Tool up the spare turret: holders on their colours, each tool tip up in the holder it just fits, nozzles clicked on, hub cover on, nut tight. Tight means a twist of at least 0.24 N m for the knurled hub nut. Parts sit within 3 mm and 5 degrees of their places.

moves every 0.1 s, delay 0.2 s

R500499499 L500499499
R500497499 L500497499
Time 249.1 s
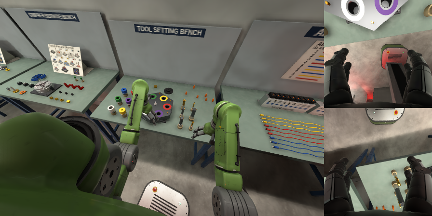C550 R567646317501600500409501541126t518426647i518574647m482574647r482426647e556612245 L475647353500600500591500459126t518574647i518426647m482426647r482574647e466610282 E524550

R500492499e500492500 L500491499e500492500
R500484499e500485500 L500484499e500485500
R500476498e500479501 L500477499e500480501
R500474498e500476501 L500474498e500478502
R500476499e500476501 L500475498e500477501
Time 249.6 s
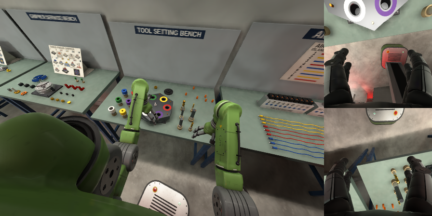C550 R567645317501600499409501541126t518426647i518574647m482574647r482426647e556612245 L475646353500600500591500459126t518574647i518426647m482426647r482574647e466610282 E524550

R500478499e500478501 L500477499e500478501
R500478499e500479500 L500478499e500479501
R500479499e500480500 L500479499e500479500
R500479499e500480500 L500479499e500479500
R500480499e500481500 L500480499e500480500
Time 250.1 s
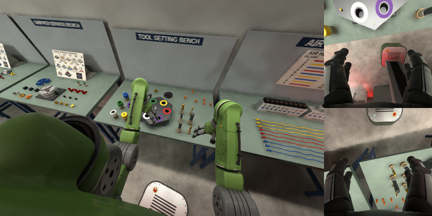C550 R567644317501600499409501541126t518426647i518574647m482574647r482426647e556610246 L475645353500600500591500459126t518574647i518426647m482426647r482574647e466609282 E524550

R500485498e500485500 L500485499e500483499
R500493498e500492500 L500492498e499490499
R500498499
L500499499
hold
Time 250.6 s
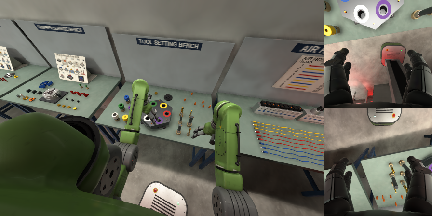C550 R567646317501600499409501541126t518426647i518574647m482574647r482426647e556611246 L475647353500600500591500459126t518574647i518426647m482426647r482574647e466609282 E524550

hold
hold
B503502502
B509507507
B516513513
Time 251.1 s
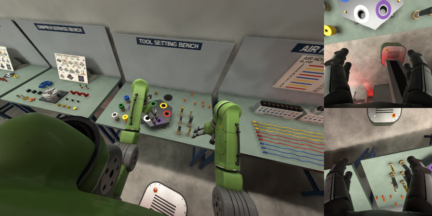C550 R567645317501600499409501541126t518426647i518574647m482574647r482426647e556611245 L475647353500600500591500459126t518574647i518426647m482426647r482574647e466609282 E524550

B523518519
B530524525
B536529530
R498500503 B540533533
B545537537
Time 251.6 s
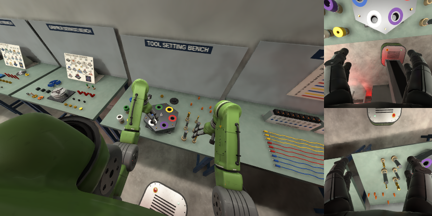C550 R567645318501600500409501541126t518426647i518574647m482574647r482426647e556611247 L475646354500600501591501460126t518574647i518426647m482426647r482574647e465609283 E524550

B548540540
B551542543
B552543544
B553544545
B552544544
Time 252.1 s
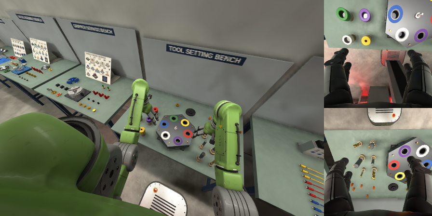C550 R567645317501600499409501541126t518426647i518574647m482574647r482426647e556611246 L475647353500600500591501459126t518574647i518426647m482426647r482574647e465609283 E524550

B551543543
B549540541
B546538539
B542534535
B537530530
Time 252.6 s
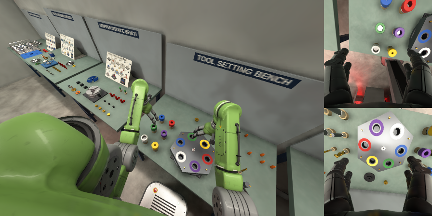C550 R567645317501600499409501541126t518426647i518574647m482574647r482426647e556611244 L475647353500600500591500459126t518574647i518426647m482426647r482574647e466609281 E524550

B531525526
B525520521
B518514515
B511509509
hold
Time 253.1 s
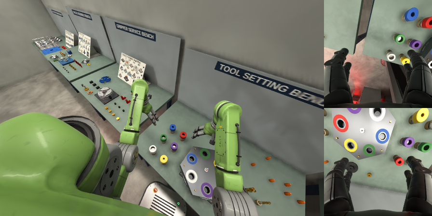C550 R567645316501600499409501541126t518426647i518574647m482574647r482426647e557611242 L475647352500600500591500459126t518574647i518426647m482426647r482574647e467609279 E524550

hold
B500500500
E490505
E465515
E435528
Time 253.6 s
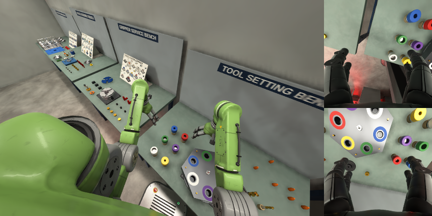C550 R567645317501600500409501541126t518426647i518574647m482574647r482426647e556611246 L475646353500600500591501460126t518574647i518426647m482426647r482574647e465609283 E524550

E416536
E417535
E441525
hold
hold
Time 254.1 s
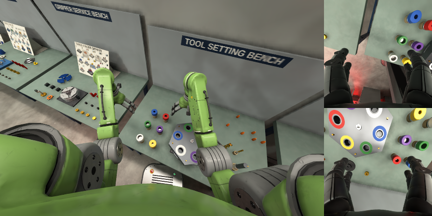C559 R533643336501600500400501507126t518426647i518574647m482574647r482426647e548608265 L435644338500600500600500494126t518574647i518426647m482426647r482574647e451607268 E504558

hold
hold
hold
hold
R515498500 L514505502500505500500t500498500i500502500m500502500r500498500
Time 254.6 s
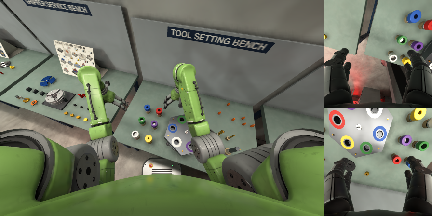C560 R526642339501600500400501500126t518426647i518574647m482574647r482426647e546608269 L427643334500600500600500501126t518574647i518426647m482426647r482574647e448606265 E500560

R531498502 L528512507500510500500t500493500i500507500m500507500r500493500
R543500502 L538518511500514500500t500488500i500512500m500512500r500488500
R549500502 L543522513501516500500t500489500i500511500m500511500r500489500
R553500500 L546525513501517500500t500491500i500511500m500511500r500489500
R553501497 L546526512500517500500t500494500i500511500m500511500r500489500
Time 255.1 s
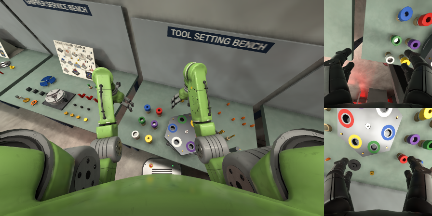C560 R540642340500600500400500500126t518426647i518574647m482574647r482426647e549607268 L439650338499600500599500485113t518565647i518435647m482435647r482565647e450609267 E500560

R553501494 L545526511500517499500t500495500i500511500m500511500r500489500
R553500492e512503499 L545525512501518499500t500495500i500511500m500511500r500489500e506507505
R553500488 L544524513501518499500t500494500i500510500m500510500r500490500
R552499485e506499498 L544523514501517499500t500492500i500504500m500504500r500496500e513516517
R551500483e511500496 L544524514501517499500t500492500i500504500m500504500r500496500e508514510
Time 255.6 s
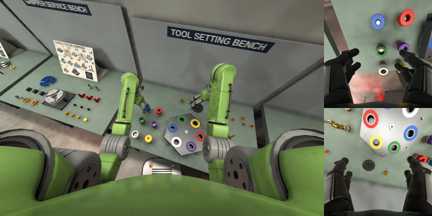C560 R572642337500600500400500500126t518426647i518574647m482574647r482426647e556607266 L466665346499600500587500450085t518553647i518453647m482453647r482547647e457616273 E500560

R551502480 L543525514501517499500t500501500i500504500m500504500r500496500
R550501477 L543526513501517499500t500494500i500517498m500517498r500483498
R548501474e506498497 L541526512501516499500t500498500i500501500m500501500r500499500e518511518
R546500472 L531525509501512499500t500495500i500497500m500497500r500503500
R544500469 L520522506501508499500
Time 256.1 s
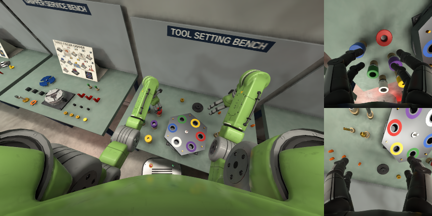C560 R596642327500600500400500500126t518426647i518574647m482574647r482426647e561606263 L487677354500600500569500428067t518547647i518463646m482463646r482537646e464619280 E500560

R541501466 L509513502
R538501464e510505494 L502503499e501500501
R535500462
R534499460e510503494 Le499499500
R533500458
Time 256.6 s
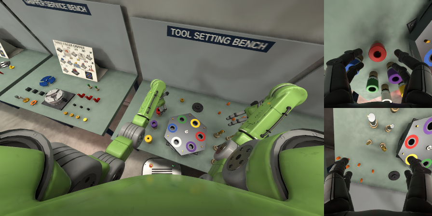C560 R620643310500600500400500500126t518426647i518574647m482574647r482426647e566607260 L495685356500600500562500421070t518544647i518457647m482457647r482543647e468622285 E500560

R532501458
R530504458
R526507458
R518511465
R510512476
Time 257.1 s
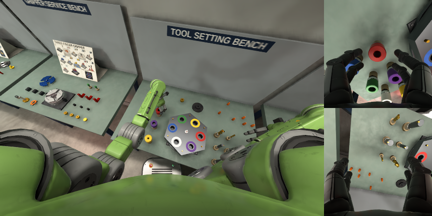C560 R638645287500600500400500500126t518426647i518574647m482574647r482426647e571607256 L495685356500600500562500421071t518544647i518457647m482457647r482543647e468621285 E500560

R504508488
hold
R499499499
hold
hold
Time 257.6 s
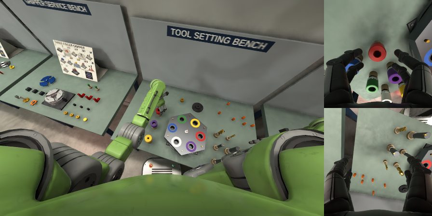C560 R642649279501600500400501500126t518426647i518574647m482574647r482426647e573610253 L495685357500600500562500421071t518544647i518457647m482457647r482543647e468621285 E500560

hold
R498499498
L498499498
hold
L499499499
hold
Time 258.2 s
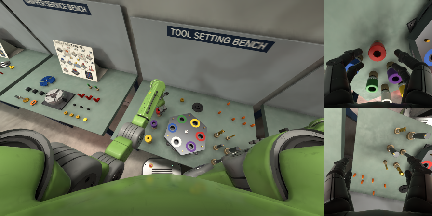C560 R642649279501600500400501500126t518426647i518574647m482574647r482426647e573610253 L495685356500600500562500421071t518544647i518457647m482457647r482543647e468622285 E500560

R499499499
L499506499t500495500i500506500m500506500r500494500
L499517500t500489500i500511500m500511500r500489500
L499524500t500488500i500512500m500512500r500488500
L499524500t500488500i500512500m500512500r500488500
L499517499t500487500i500512500m500512500r500488500
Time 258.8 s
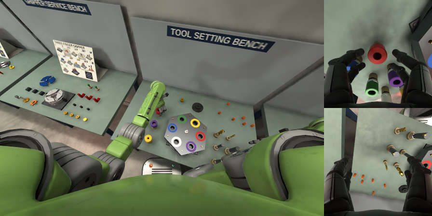C560 R642649279501600500400501500126t518426647i518574647m482574647r482426647e573610253 L495690357500600500562500421057t518537647i518464647m482464647r482536647e468622285 E500560

L499507499t500488500i500512500m500512500r500488500
Lt500496499i500505499m500505499r500495499
Lt500488495i500516494m500518494r500483494
Lt500479490i500529487m500531486r500471487
L499500499t500476489i500534484m500536483r500466484
